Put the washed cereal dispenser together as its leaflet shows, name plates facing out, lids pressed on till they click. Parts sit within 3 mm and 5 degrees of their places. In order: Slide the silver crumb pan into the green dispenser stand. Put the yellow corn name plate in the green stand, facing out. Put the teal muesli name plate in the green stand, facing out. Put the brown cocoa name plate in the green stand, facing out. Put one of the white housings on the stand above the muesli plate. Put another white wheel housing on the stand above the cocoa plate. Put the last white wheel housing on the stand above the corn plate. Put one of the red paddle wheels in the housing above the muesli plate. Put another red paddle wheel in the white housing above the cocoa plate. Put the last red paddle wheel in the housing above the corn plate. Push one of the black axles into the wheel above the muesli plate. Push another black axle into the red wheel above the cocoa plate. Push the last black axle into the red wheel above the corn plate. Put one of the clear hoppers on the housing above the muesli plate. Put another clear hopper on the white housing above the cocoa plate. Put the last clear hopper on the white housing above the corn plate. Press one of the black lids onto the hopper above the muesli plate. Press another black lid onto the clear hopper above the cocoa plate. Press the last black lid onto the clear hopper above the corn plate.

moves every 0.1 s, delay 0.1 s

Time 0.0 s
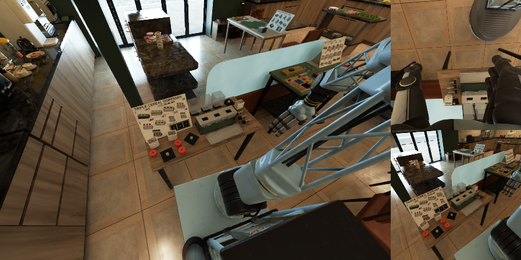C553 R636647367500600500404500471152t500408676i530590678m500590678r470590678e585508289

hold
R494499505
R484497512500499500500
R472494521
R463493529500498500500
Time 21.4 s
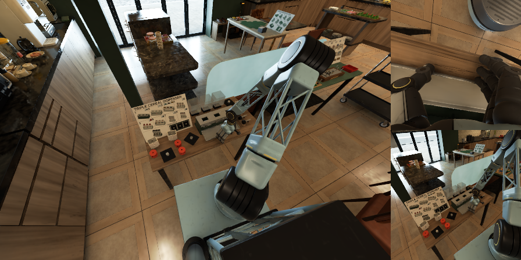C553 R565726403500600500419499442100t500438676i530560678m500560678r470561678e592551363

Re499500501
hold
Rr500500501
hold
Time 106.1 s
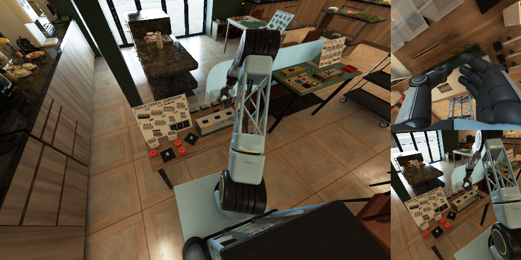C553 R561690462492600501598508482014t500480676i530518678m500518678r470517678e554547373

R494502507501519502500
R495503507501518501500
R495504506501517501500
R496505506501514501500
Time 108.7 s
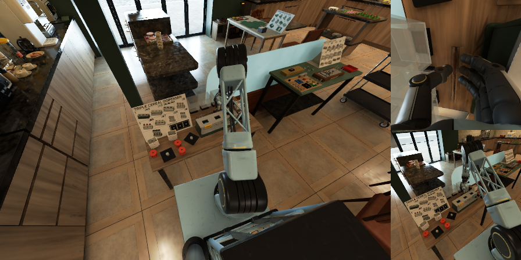C553 R553712475494599514537516408014t500480676i530518678m500518678r470517678e537563385

R498516503
R498516501501500501500
R499512500
R501508500e506504502
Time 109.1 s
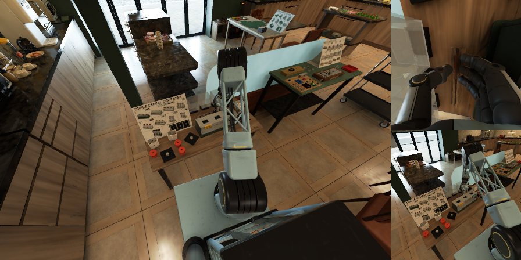C553 R552718476493598517536518408014t500480676i530518678m500518678r470517678e538567386

R500504500e504502501
Re502500500
hold
hold
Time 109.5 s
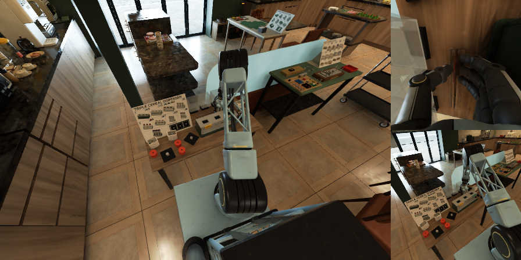C553 R552721476493598517536519408014t500480676i530518678m500518678r470517678e540568387

Rt500502500i500498500m500498500r500497500
Rt500505500i500495500m500495500r500494500
Ri500495500m500495500
Rt500505500i500495500m500494500r500494500
Rt500505500i500495500m500494500r500494500
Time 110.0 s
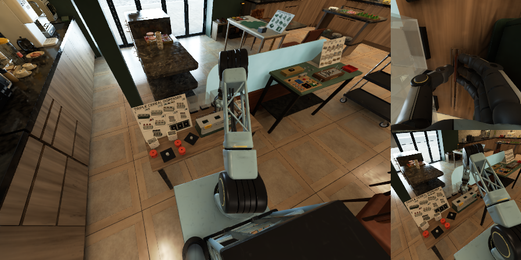C553 R552721476493598517536519408006t500484676i530513678m500514678r470512679e540568387

Rt500501500i500495500m500494500r500499500
Rt500504498i500498499m500498499r500496498
Rt500513494i500494497m500494497r500492496
Rt500522489i500491495m500490494r500488494
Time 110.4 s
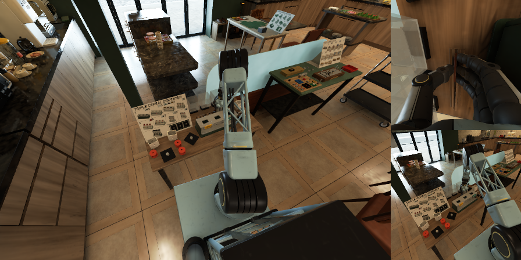C553 R552721476493598517536519408002t500485676i530510678m500510679r470511679e540568387

Rt500523488i500489495m500489494r500487494
Rm500488495
Rr500487495
R500498500
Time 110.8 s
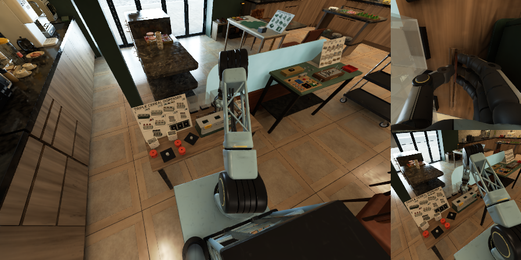C553 R552721476493598517536519408000t500487675i530510678m500510678r470510678e540568387

R500492500
R500485500
R500485499
R500489499
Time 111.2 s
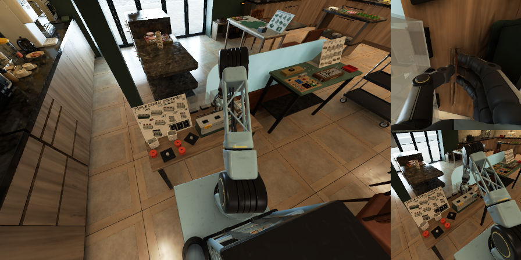C553 R552717476493598518536519408000t500488675i530510678m500510678r470510678e539566386

hold
hold
R500500500
hold
hold
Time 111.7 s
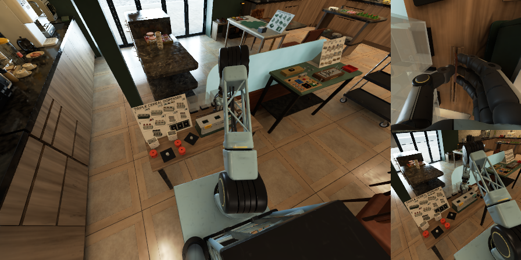C553 R552715476493598517535519408000t500488675i530510678m500510678r470510678e539564385

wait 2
R500488498500497500500
R500477497500494499500
R501472496499493499500
R500478495499492500500
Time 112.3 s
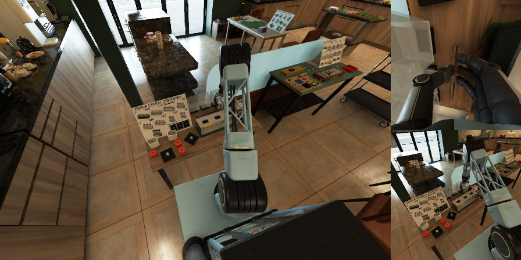C553 R552710475493598517539519410000t500488675i530510678m500510678r470510678e539561383

R501485496499492500500
R501489496499493500500
R499489494498490500500
R500486492498486499500
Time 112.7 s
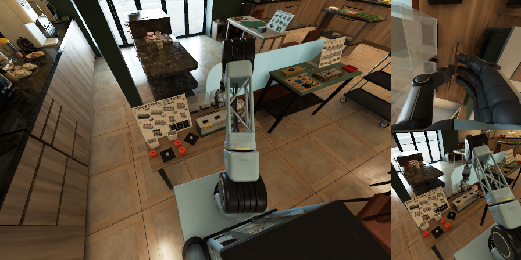C553 R552703473491598515549518415000t500488675i530510678m500510678r470510678e540556380

R501483491498483499500
R500483490498481499500
R500486490497481499500
R501486489497481499500e510492493
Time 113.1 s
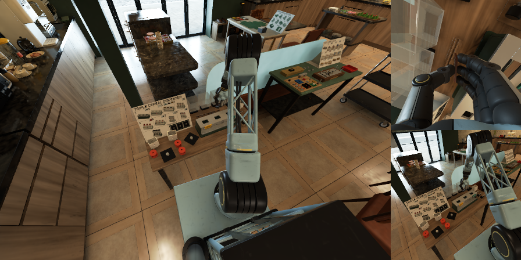C553 R552696469490599510568515428000t500488675i530510678m500510678r470510678e543551377

R500487489498481499500e510492494
R501488489498481498500e507492494
R499489490498481498500t500520490i500488495m500488494r500487494
R500490489498481498500
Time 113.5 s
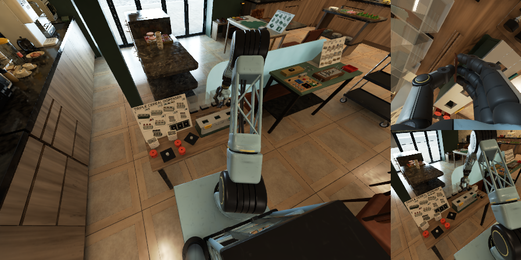C553 R552691465490599505586511450000t500488675i530510678m500510678r470510678e546548374

R501491490498481498500
R500492489498481498500
R499494489498481498500
R499496489499481498500
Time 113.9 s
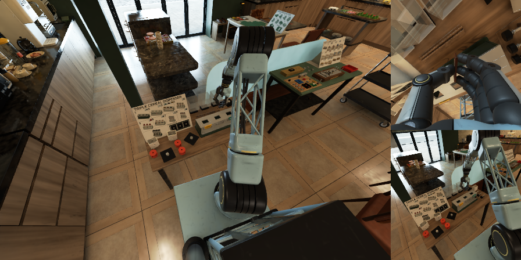C553 R552687460492600500597507475000t500488675i530510678m500510678r470509678e548545372

R500498489499481498500
R500499489499481498500
R500500489499481498500
R499499489499481497500
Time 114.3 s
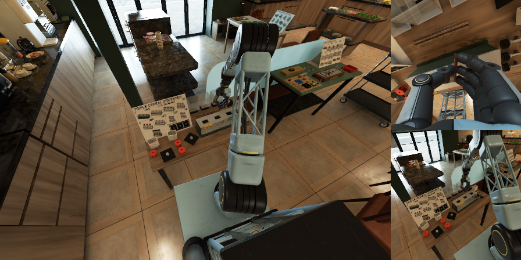C553 R552686455496600497600504503000t500488675i530510678m500510678r470509678e549542370

R499499489499481497500
R499500489500481498500
R501500489500481498500
R501499489500481497500
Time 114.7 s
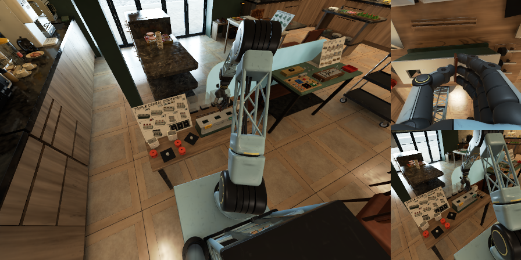C553 R552686451501600496595501531000t500488675i530510678m500510678r470509678e549540368

R499499489501481497500
R499500489501481498500e504492492
R500500489501481498500e506493492
R500499489501481498500
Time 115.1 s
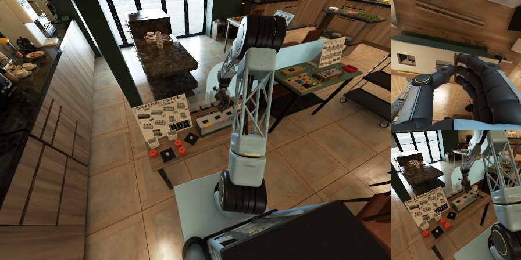C553 R552686446505600497583497556000t500488675i530510678m500510678r470509678e549537365

R499499488501481498500
R499499488501481498500
R501500488501481498500
R500500489501481498500
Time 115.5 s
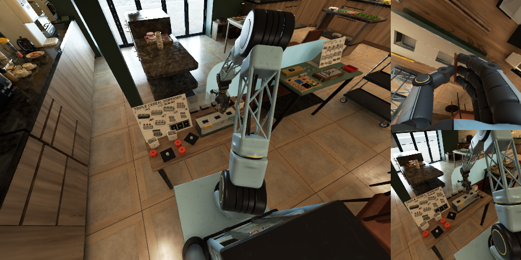C553 R552686441509600501563494577000t500488675i530510678m500510678r470509678e550533361

R499499489501481498500
R499499489502482498500
R500499488502481499500
R501500488502481499500
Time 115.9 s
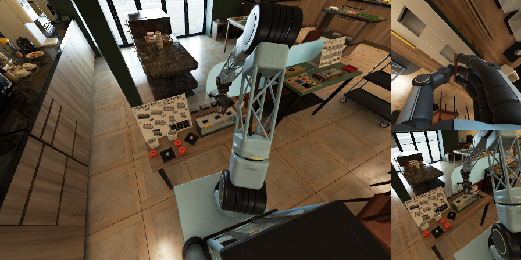C553 R552685437511599506539490591000t500488675i530510678m500510678r470509678e551529357

R501500488502481499500
R500501488502481499500
R500502488502481499500
R501502489502481500500
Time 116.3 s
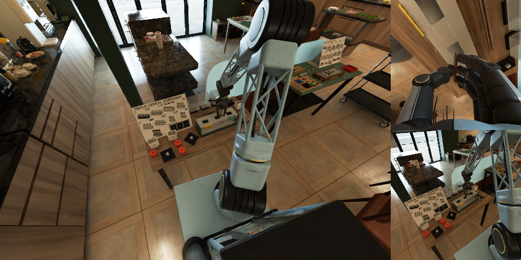C553 R552686432510599512512487598000t500488675i530510678m500510678r470509678e554526353

R500503489502481500500
R501504488503481500500
R501505488503482500500
R500505489502483500500
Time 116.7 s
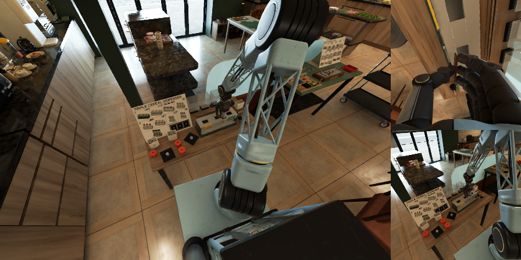C553 R552687427506598518484484597000t500488675i530510678m500510678r470509678e558524349

R501508491501485500500
R500511492501487501500
R500512495501492501500
R501511497501496500500
